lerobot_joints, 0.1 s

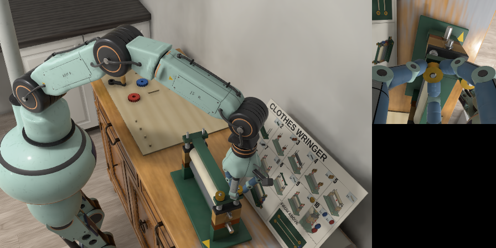R joints 54 47 59 3 72 145, 381 -521 215, 0 0 -100, -94 35 0, 18, tips 0 -18 146, 15 8 145, -15 8 145. Torso joints 322. Base. Camera -50 -1070 1061, 33 67 -67, 90 -44 1
{"j1.pos": 54.1, "j2.pos": 47.2, "j3.pos": 59.0, "j4.pos": 3.1, "j5.pos": 71.6, "j6.pos": 145.4, "grip.pos": 13, "thumb_x.pos": 0.0, "thumb_y.pos": -18.1, "thumb_z.pos": 145.9, "index_x.pos": 14.6, "index_y.pos": 8.0, "index_z.pos": 145.3, "middle_x.pos": -14.6, "middle_y.pos": 8.3, "middle_z.pos": 145.0, "t1.pos": 321.5, "forward.pos": 0.0, "left.pos": 0.0, "turn_left.pos": 0.0}

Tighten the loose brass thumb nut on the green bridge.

{"j1.pos": 54.1, "j2.pos": 47.1, "j3.pos": 59.0, "j4.pos": 3.2, "j5.pos": 71.9, "j6.pos": 163.5, "grip.pos": 3, "thumb_x.pos": 0.0, "thumb_y.pos": -13.1, "thumb_z.pos": 143.9, "index_x.pos": 8.6, "index_y.pos": 4.0, "index_z.pos": 142.3, "middle_x.pos": -9.6, "middle_y.pos": 3.3, "middle_z.pos": 142.0, "t1.pos": 321.6, "forward.pos": 0.0, "left.pos": -0.1, "turn_left.pos": 0.0}
